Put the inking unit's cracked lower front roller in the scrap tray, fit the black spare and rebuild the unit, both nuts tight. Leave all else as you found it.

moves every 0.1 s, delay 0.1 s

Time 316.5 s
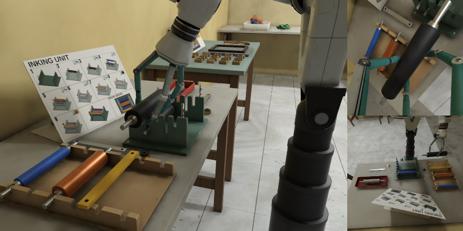C521 R485565427457589515585546472065t500482700i543528700m461527700e513475502

R508495537e508492535
R509494538e510491536
R508494538501501501500
R507495538
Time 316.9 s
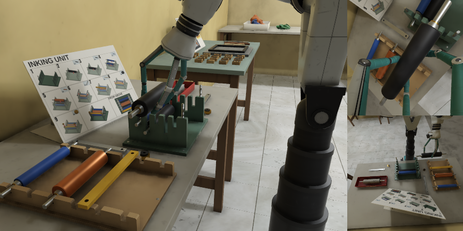C521 R488564442456588516584547473065t500482700i543528700m461527700e516472515

R507495538501500501500
R509494537
R511495535501500501500
R512496534e517496533
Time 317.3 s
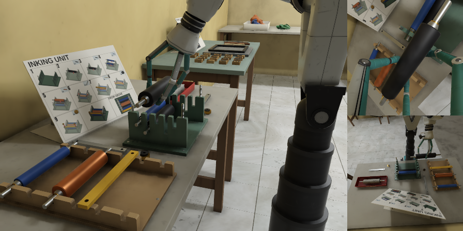C521 R490563456455588516583548473065t500482700i543528700m461527700e522470528

R513498533501500501500e518496532
R514499533501500501500e520497533
R515500534501500501500e522499534
R514500535501501501500e524500535
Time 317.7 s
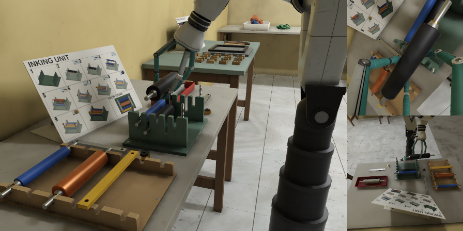C521 R495563468453587516583550473065t500482700i543528700m461527700e529469540

R514499536501501501500e526499536
R515499535501500501500e529500536
R516500534501500502500e530501536
R516503533e530504534
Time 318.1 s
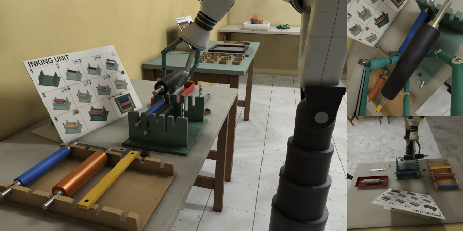C521 R500564483451586517581552473065t500482700i543529700m461527700e538469552

R514507529502500503500e524507527
R512514522502500504500e516511519
R509520513503500505500e503515508
R506522507503501506500e494518501
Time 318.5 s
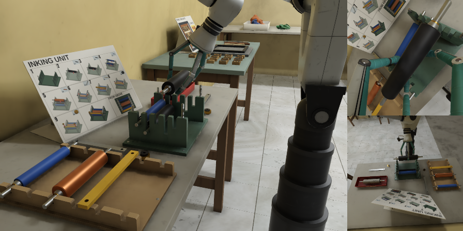C521 R504569491448583519579555474065t500482700i543529700m461527700e544473559

R504522501503500507500e488519495
R504522499502500506500e487520492
R503519498502500505500e489520494
R503516499502500504500e491517495
